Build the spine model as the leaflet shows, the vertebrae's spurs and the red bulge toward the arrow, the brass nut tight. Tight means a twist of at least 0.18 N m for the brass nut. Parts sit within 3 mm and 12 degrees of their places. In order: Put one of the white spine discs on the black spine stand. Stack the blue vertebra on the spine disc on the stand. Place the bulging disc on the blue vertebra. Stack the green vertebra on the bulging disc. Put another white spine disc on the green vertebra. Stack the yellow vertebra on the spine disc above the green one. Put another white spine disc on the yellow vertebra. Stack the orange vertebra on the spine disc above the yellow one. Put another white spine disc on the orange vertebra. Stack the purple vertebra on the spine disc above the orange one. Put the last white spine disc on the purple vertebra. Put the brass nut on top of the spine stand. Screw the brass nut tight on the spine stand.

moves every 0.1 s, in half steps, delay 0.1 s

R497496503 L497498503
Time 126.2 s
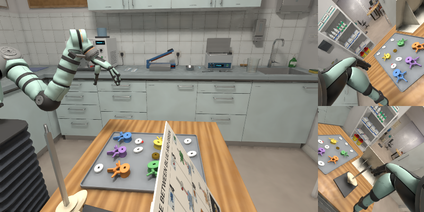C522 R420529320500600500600500495081t513490603i518589604m503590605e346513275 L444550438500600500400501506081t513510603i518411604m503410605e383566429

E508502
E529506
E559511
E591517
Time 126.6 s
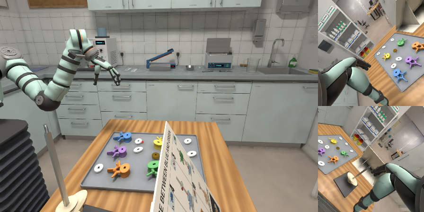C522 R420529320500600500600500495081t513490603i518589604m503590605e346513275 L444551438500600500400500506081t513510603i518411604m503410605e382567429

L499496502 E619522
E638526
E648528
E647528
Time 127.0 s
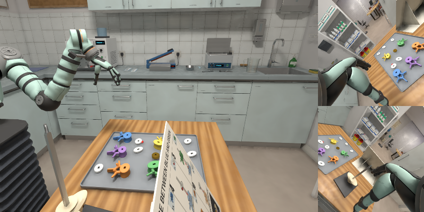C522 R420529320500600500600500495081t513490603i518589604m503590605e346513275 L444550438500600500400500506081t513510603i518411604m503410605e383566429

E636526
E614522
E584517
E549510
